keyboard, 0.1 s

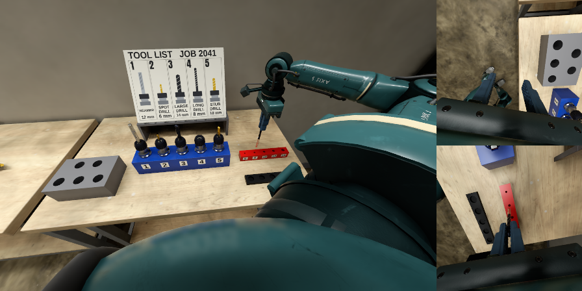R 168 345 439, 0 100 0, -11 0 99, 7. L -502 280 102, 0 100 0, 17 0 99, 50. Base. Head -40 46. Camera 1331, 0 72 70, 100 0 0

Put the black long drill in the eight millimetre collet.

R> a3 r19 s1 x6
